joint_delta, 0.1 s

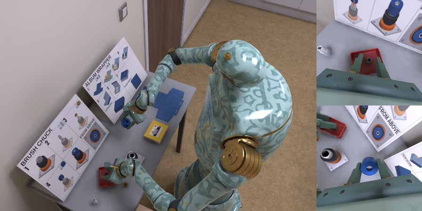R joints 53 37 -77 109 51 -82 -131, 487 -120 943, 54 15 -83, 66 -69 30, 43. L joints 39 24 -65 80 22 -55 -112, 563 114 852, 68 -15 -71, -22 -98 0, 36. Torso joints 429. Base. Camera 298 652 2137, 2 -60 -80, -100 -4 1

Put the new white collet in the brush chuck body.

R500500500500500500500491 L503508503521514481501500 B500500500
